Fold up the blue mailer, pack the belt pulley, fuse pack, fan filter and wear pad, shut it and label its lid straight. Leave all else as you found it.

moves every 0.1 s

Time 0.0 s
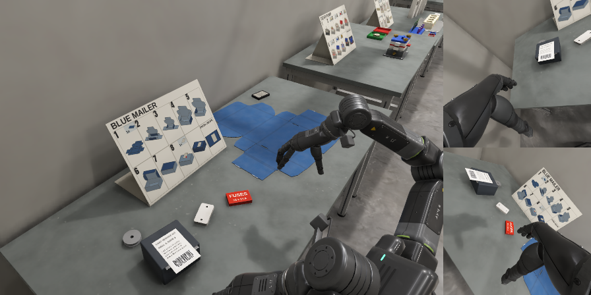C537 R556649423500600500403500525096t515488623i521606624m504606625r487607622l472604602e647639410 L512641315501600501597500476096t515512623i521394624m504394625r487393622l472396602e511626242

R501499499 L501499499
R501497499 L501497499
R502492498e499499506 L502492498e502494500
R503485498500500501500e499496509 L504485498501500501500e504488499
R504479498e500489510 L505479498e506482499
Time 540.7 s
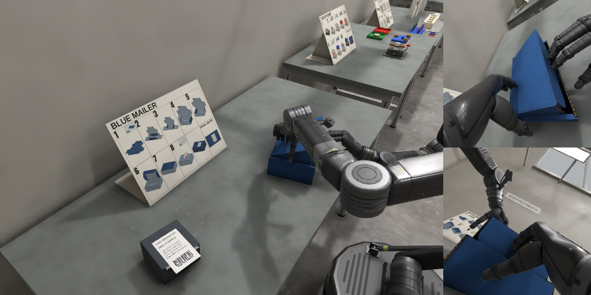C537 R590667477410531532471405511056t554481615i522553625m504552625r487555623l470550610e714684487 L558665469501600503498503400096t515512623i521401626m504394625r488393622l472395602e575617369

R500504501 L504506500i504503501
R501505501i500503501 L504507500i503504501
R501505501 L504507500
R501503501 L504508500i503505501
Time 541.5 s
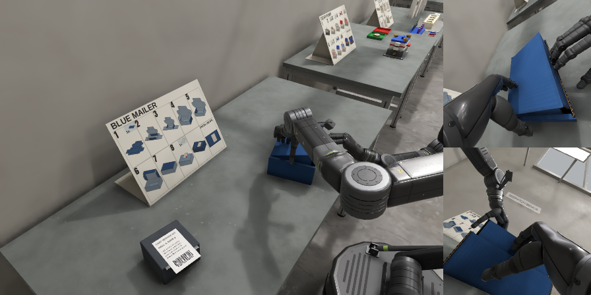C537 R592669476410531531471405511056t554481615i521553625m504552625r487555623l470550610e716684487 L559667469501600503498503400096t515512623i521402626m504394625r488393622l472395602e575618369

R505496500 L503508500
R506497500500499500500m500502500
R505496500500499499500 L502505500i502504501
R504495501t500499500m500501500 L502504499i502503500
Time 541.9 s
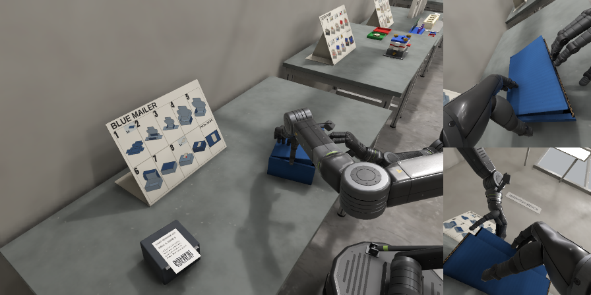C537 R594668476411533531469406511059t554481615i522556626m504555625r487555623l470550610e718684487 L560668469501600502498502400096t515512623i522403627m504394625r488393622l472395602e575618369

R502493502t500498499 L502505499i502502500
R501493502 L502506499
R500494502500500499500e499499501 Li501502500
R499494503t500499500e498499503 L502504500i500502501
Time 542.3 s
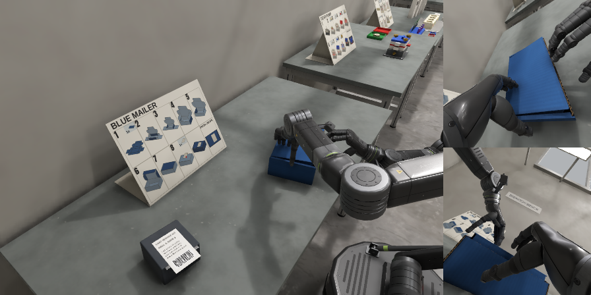C537 R594666477411534530468406511061t554479614i522556626m504555626r487555623l470550610e719684486 L560669469501600502497502400096t515512623i523402626m504394625r488393622l472395602e575619369

R499493504e497499504 L502504500i500503501
R499495503499500500500t500499500e497500504 L501505500
R497497503e495500505 L501505500i500503500
R495499504e494500506 L501506500i500502500
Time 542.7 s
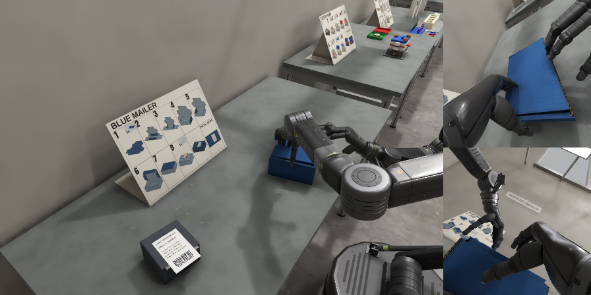C537 R593664478411534530468406512062t554478614i522556626m504555626r487555623l470550610e717683488 L560670469501600502497502400096t515512623i522402626m504394625r488393622l472395602e575619369

R495500505500500499500e494500507 Lm500499500
R495501505 L500506500
R495500505 L500506500i500503501
R495500505 Li499503501
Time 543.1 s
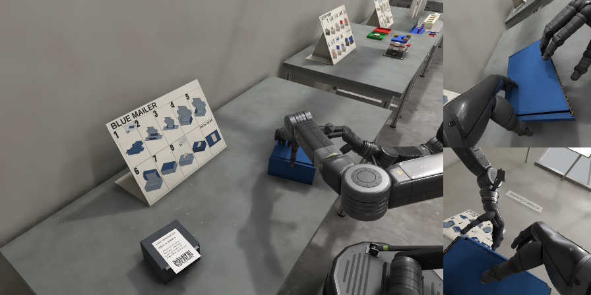C537 R591664479411535530467406512062t553478614i522556626m504555626r487555623l470550610e715683490 L560670469501600503497503400096t515512623i522402626m504394625r488393622l472395602e575619369

R495501505 L501507500
R496502504
R497504504
R497505503 L500507500i500501500
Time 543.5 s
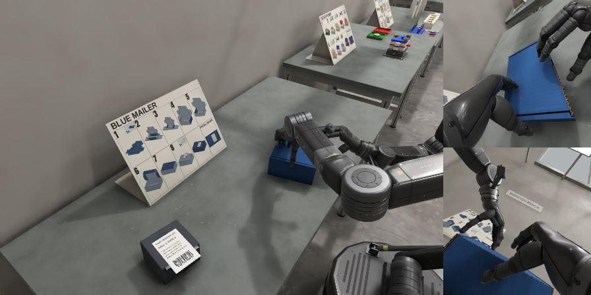C537 R589666481411535530467406512062t554478614i522556626m504555626r487555623l470550610e714683491 L560671469501600503497503400096t515512623i521403627m504394625r488393622l472395602e575619369

R497506503
R498505502
Li499500500
R500501502 Lm501498501
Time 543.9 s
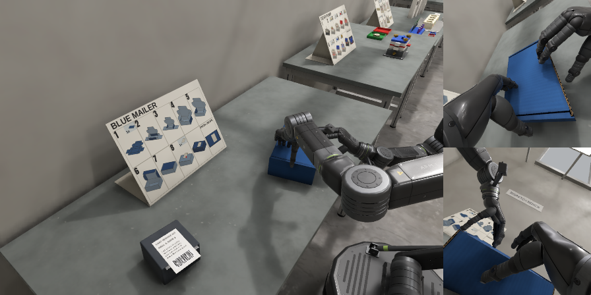C537 R589667481411535530467406512062t554478614i522556626m504555626r487555623l470550610e713683491 L560671469501600503497503400096t515512623i520403626m504394625r488393622l472395602e575620368

hold
hold
Li501500500
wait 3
Lm500498501
hold
hold
Li499499500
hold
Li500498499
Li500495498
Li501493498
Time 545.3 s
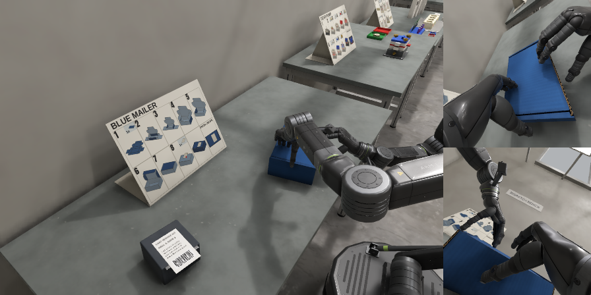C537 R589667481411535530467406512062t554478614i522556626m504555626r487555623l470550610e713683491 L560671469500600503497503400096t515512623i521400626m504394625r488393622l472395602e575620368

hold
hold
hold
hold
Lm500498500
hold
hold
hold
hold
hold
hold
hold
Lm500498501
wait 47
Lm499499501
hold
R499502501500500499500
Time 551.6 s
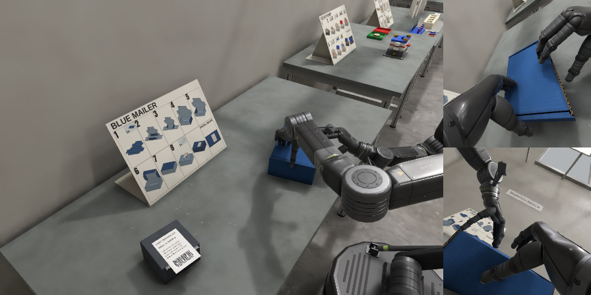C537 R589667481411535530467406512062t554478614i522556626m504555626r487555623l470550610e713683491 L560671469500600503497503400096t515512623i521394624m504394625r488393622l472395602e575620368

R499504502499499497500
R498505502498499496500 Lm500498501
R498504503498500496500e499500500
R497505503498500495500e497500502
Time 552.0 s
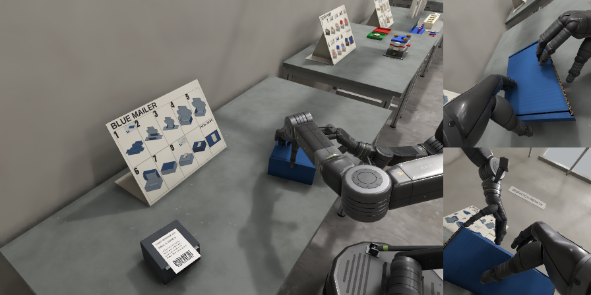C537 R588669481413540529463408514062t554478614i522556626m504555626r487555623l470550610e714684491 L560671469500600503497503400096t515512623i521394624m504394626r488393622l472395602e575620368

R497505503499500496500e497500504
R497505502499500497500e496499505
R498505501499500498500e497499506
R499505501
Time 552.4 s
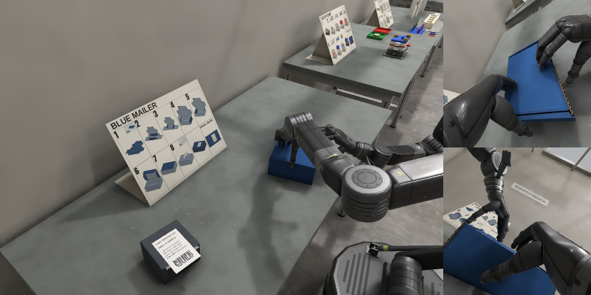C537 R587672482414544528459410515062t554478614i522556626m504555626r487555623l470550610e712683493 L560671469500600503497503400096t515512623i521394624m504394626r488393622l472395602e575620368

R500505501500500499500 Lm500498500
R500505501
R500504501 Lm501498500
R500504502
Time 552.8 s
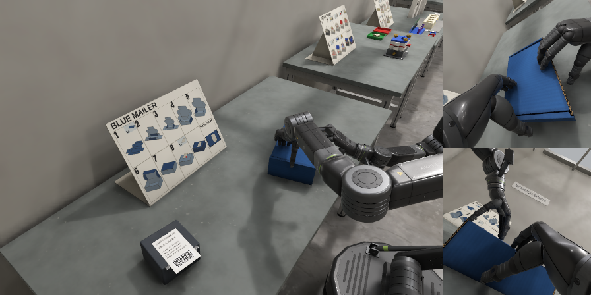C537 R588673482415544528459410514062t554478614i522556626m504555626r487555623l470550610e712683493 L560671469500600503497503400096t515512623i521394624m504393625r488393622l472395602e575620368

R499503502
R499504501
R499504501
Rm500498500
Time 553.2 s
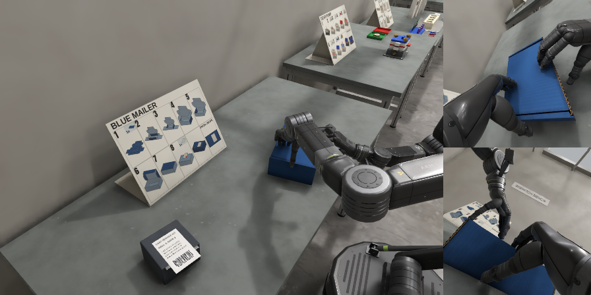C537 R588674482415543529459410514063t554478614i522556626m504557626r487556623l470550610e712683493 L560671468500600503497503400096t515512623i521394624m504393625r488393622l472395602e575620368

hold
Lm500499500
R499503502
Rm500497499
hold
hold
Lm501500501
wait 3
Rm500496499 Lm501500502
hold
Ri500499500
Ri500499500 Lm501500501
Ri500499500
Ri500500499
Ri500500499
Ri499500500
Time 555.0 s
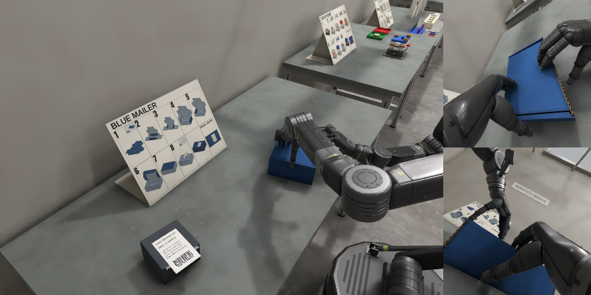C537 R588674482414543528459410514063t554478614i522557625m503556627r487556623l470550610e712683493 L560671469500600503497503400096t515512623i521394624m504394626r488393622l472395602e575620368

Ri500500501m500498500
hold
Lm501500500
hold
hold
hold
hold
hold
hold
Lm501501501
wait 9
Lm501501502
hold
hold
Lm501501501
hold
hold
hold
hold
hold
hold
Lm501501500
hold
hold
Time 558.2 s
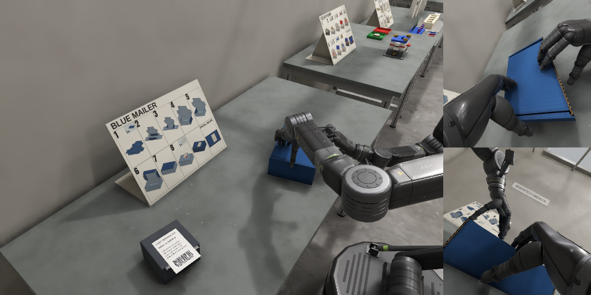C537 R588674481415543528459410514063t554478614i522557627m503557628r487556623l470550610e713683493 L560671469500600503497503400096t515512623i521394624m504393625r488393622l472395602e575620368

hold
hold
hold
Rm500497500
hold
hold
Rm500498500 Lm501501502
hold
hold
hold
hold
Lm501501501
hold
hold
hold
hold
hold
Lm501501500
hold
hold
hold
hold
Lm501502501
hold
hold
Lm501502502
hold
Rm500498500
hold
hold
hold
hold
hold
hold
hold
hold
hold
hold
hold
hold
hold
hold
Lm501501500
hold
hold
hold
hold
Lm501502502
hold
hold
hold
hold
hold
Rm500498500
hold
hold
hold
hold
hold
Lm502502501
hold
hold
hold
hold
hold
Lm501502501
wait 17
Lm501501501
hold
hold
hold
hold
hold
hold
hold
hold
hold
hold
hold
hold
Lm500502501
hold
hold
hold
hold
Lm501502501
hold
hold
hold
hold
hold
Lm502502501
hold
hold
hold
hold
hold
hold
hold
hold
hold
Lm501502502
hold
hold
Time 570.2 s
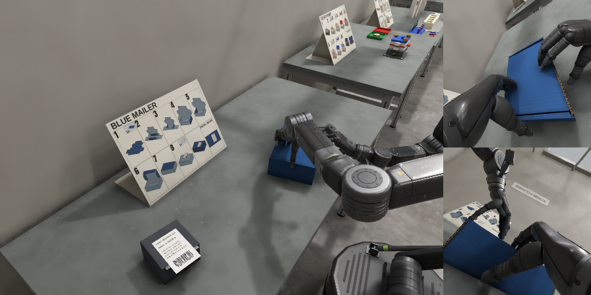C537 R588674482415543529459410514064t554478614i522557627m503557629r487556623l470550610e713683493 L560671469500600503497503400096t515512623i521394624m504393625r488393622l472395602e575620369

hold
hold
Lm501501501
hold
hold
Lm501501500
hold
hold
Rm500498500
hold
hold
Lm501502501
hold
hold
hold
hold
hold
Lm501502502
hold
hold
hold
hold
hold
hold
Lm501502501
hold
hold
hold
hold
hold
Lm501502500
hold
hold
hold
hold
hold
Lm501502502
hold
hold
hold
hold
hold
hold
hold
hold
hold
hold
Lm502502501
hold
hold
hold
hold
hold
hold
hold
Lm501502501
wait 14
Lm501503501
hold
hold
Lm501503502
hold
hold
hold
hold
Lm501502501
hold
hold
hold
hold
hold
Lm501502500
hold
hold
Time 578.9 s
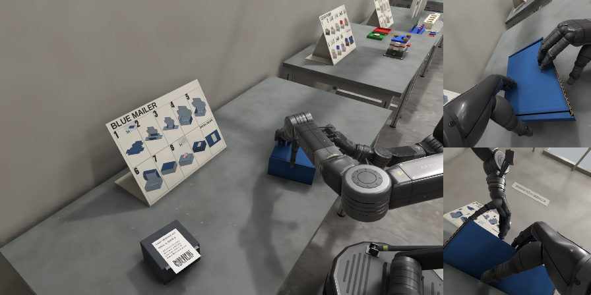C537 R588674482415543528459410514064t554478614i522557627m502557629r487556623l470550610e713683493 L560671469500600503497503400096t515512623i521394624m504394625r488393622l472395602e575620369

hold
hold
hold
Lm501503502
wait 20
Lm502502501
hold
hold
hold
hold
hold
hold
Lm501502502
hold
hold
hold
hold
hold
Lm501502500
Rm500498500
hold
hold
hold
hold
hold
hold
hold
Lm501503502
hold
hold
hold
R499497502499499499500 L500500500
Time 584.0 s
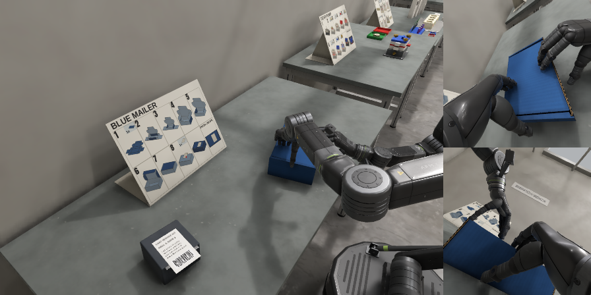C537 R588674482415543529459410514064t554478614i522557627m502557629r487556623l470550610e713683493 L560671469500600503497503400096t515512623i521394624m504394625r488393622l472395602e575620369

R499491502499497499500 L500493499
R500483504500493500500 L499482496499499500500
R502478505500489500500 L497472492502497501500m500501500
R504476507500486500500 L495471485505496502500m499498499
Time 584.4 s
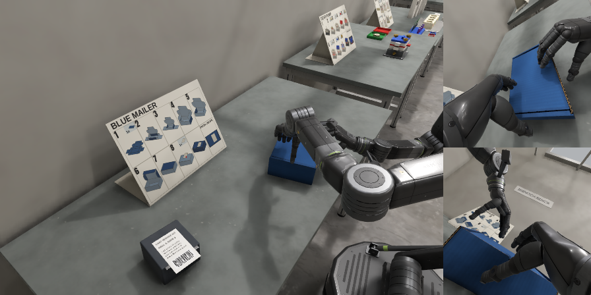C537 R588668483412544519457410510063t553478614i522557626m502555629r487555623l470550610e713682498 L559663466500600504499504400096t515512623i521394624m505396627r488393622l472395602e575617366

R504478509500484500500 L494476479506495503500
R504481511500484500500 L493484476508493504500
R504484512500484500500 L494492475511492504500
R502486512500484499500 L495496473513491505500
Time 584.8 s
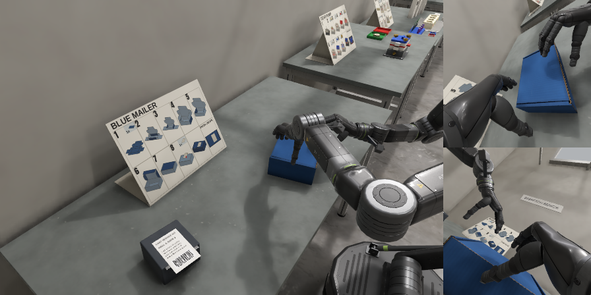C537 R589661486411545499455411500063t553478614i522557626m502555629r487555623l470550610e714675516 L556658457494598517509517402096t515512623i521394624m504394626r488394622l472395602e579616353

R500487511501485497500 L495497471513490505500e520500457
R498487512501485495500 L495498469513489506500
R497488514501485494500 L495499468513490505500
R495490516501485494500 L496500467513490505500
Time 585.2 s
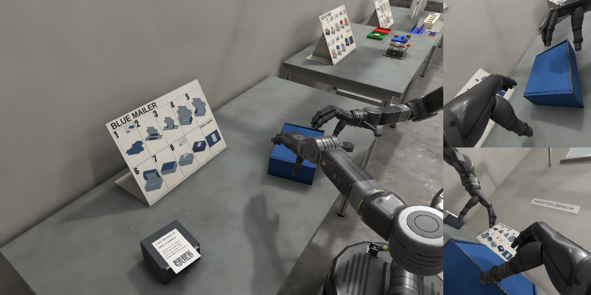C537 R588656490416551481451414489063t553478614i522557626m502555629r487555623l470550610e711662535 L553657445483593533520536409096t515512623i521394624m504394626r488394622l472395602e587616336

R493491516501486495500 L495499467513490506500
R492492516501486495500 L496499468513490506500
R492494517502485495500 L496500468513490505500
R492495516502487495500 L497501472511492504500
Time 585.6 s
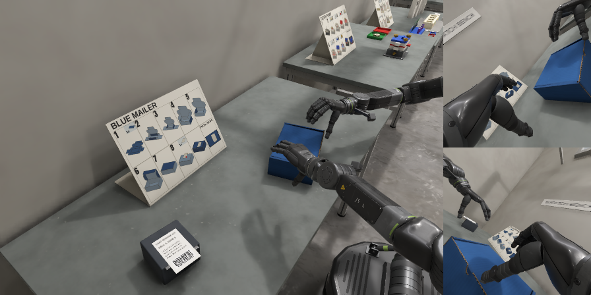C537 R585654495423556468448417479063t553478614i522557626m502555629r487555623l470550610e706649546 L551657434472585544528551419096t515512623i521394624m504394626r488394622l472395602e599616322

R493497514502489495500e488483512 L497502476509493504500
R494498512502490495500 L497501480507494503500
R495499511503492495500 L498503482506495503500
R494498510503493496500 L498502484505496503500
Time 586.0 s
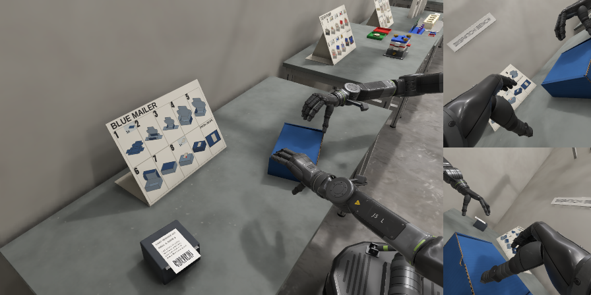C537 R583653500433563460446422467063t553478614i522557626m502555629r487555623l470550610e702642550 L549657425463578551532562429096t515512623i521394624m504394626r488394622l472395602e608620315

R495499509504494495500 L498504484505496502500
R493499511504493494500 L497504482506495502500
R492498514505492493500 L497506478507494503500
R490498515506491493500 L496508474508493504500
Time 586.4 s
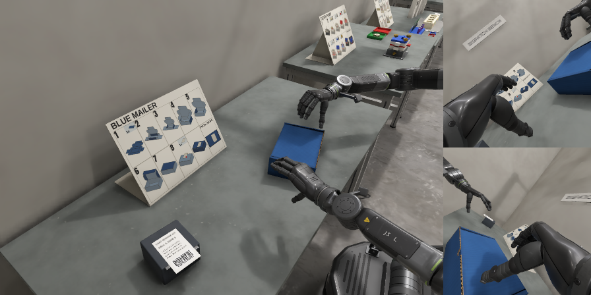C537 R580654505444571457444429457063t553478614i522557626m502555629r487555623l470550610e696636553 L548659417457572555535569437096t515512623i521394624m504394626r488394622l472395602e617628312

R488497516507490492500 L496510471509493504500
R488498516507490491500 L496511470510492504500
R487499516508491490500 L496512470510492504500
R488501514509493490500 L495513470510492504500e540538511
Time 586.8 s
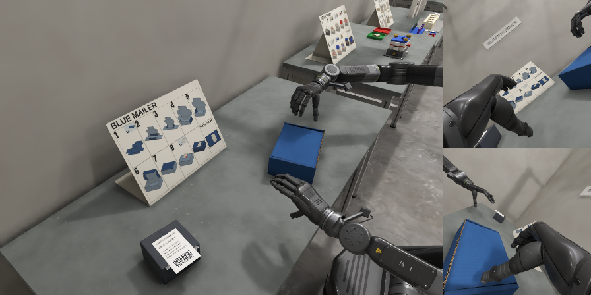C537 R576654511459581458442441443063t553478614i522557626m502555629r487555623l470550610e686630553 L546663406448561559536579451096t515512623i521394624m504394626r488394622l472395602e633643312

R488504513510494490500 L495514471509492505500e536536515
R490506512510495491500 L496515472509492504500e532531516
R492505509509497493500 L497511479507494503500e522522513
R494503506506498495500 L498507486505496502500
